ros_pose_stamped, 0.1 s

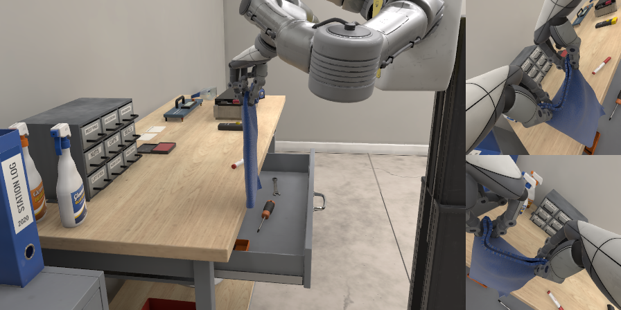R 461 75 468, 3 0 -100, 100 7 3, 3, tips 16 38 135, 26 57 135, 7 59 135, -11 43 70. L 454 191 468, 10 -7 -99, -83 55 -12, 4, tips 17 -40 135, 26 -60 135, 7 -60 135, -11 -44 71. Camera 282 1288 688, 18 -93 -32, -98 -18 -3
right_pose: {position: {x: 0.4611, y: 0.0751, z: 0.4679}, orientation: {x: 0.684, y: 0.730, z: 0.011, w: 0.012}}
right_gripper: {position: 0.0035}
right_thumb: {thumb_x: 0.0164, thumb_y: 0.0383, thumb_z: 0.1350}
right_index: {index_x: 0.0258, index_y: 0.0574, index_z: 0.1354}
right_middle: {middle_x: 0.0069, middle_y: 0.0585, middle_z: 0.1352}
right_ring: {ring_x: -0.0106, ring_y: 0.0434, ring_z: 0.0698}
left_pose: {position: {x: 0.4536, y: 0.1910, z: 0.4681}, orientation: {x: -0.472, y: 0.880, z: -0.054, w: 0.028}}
left_gripper: {position: 0.0040}
left_thumb: {thumb_x: 0.0167, thumb_y: -0.0398, thumb_z: 0.1348}
left_index: {index_x: 0.0261, index_y: -0.0595, index_z: 0.1354}
left_middle: {middle_x: 0.0068, middle_y: -0.0604, middle_z: 0.1351}
left_ring: {ring_x: -0.0109, ring_y: -0.0435, ring_z: 0.0706}

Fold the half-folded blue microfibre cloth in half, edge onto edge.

right_pose: {position: {x: 0.4630, y: 0.0754, z: 0.4681}, orientation: {x: 0.682, y: 0.729, z: -0.046, w: -0.041}}
right_gripper: {position: 0.0000}
right_thumb: {thumb_x: 0.0168, thumb_y: 0.0408, thumb_z: 0.1338}
right_index: {index_x: 0.0247, index_y: 0.0564, index_z: 0.1351}
right_middle: {middle_x: 0.0069, middle_y: 0.0580, middle_z: 0.1349}
right_ring: {ring_x: -0.0106, ring_y: 0.0434, ring_z: 0.0699}
left_pose: {position: {x: 0.4546, y: 0.1908, z: 0.4681}, orientation: {x: -0.476, y: 0.879, z: -0.019, w: 0.010}}
left_gripper: {position: 0.0017}
left_thumb: {thumb_x: 0.0170, thumb_y: -0.0422, thumb_z: 0.1340}
left_index: {index_x: 0.0256, index_y: -0.0582, index_z: 0.1347}
left_middle: {middle_x: 0.0068, middle_y: -0.0598, middle_z: 0.1348}
left_ring: {ring_x: -0.0109, ring_y: -0.0435, ring_z: 0.0707}
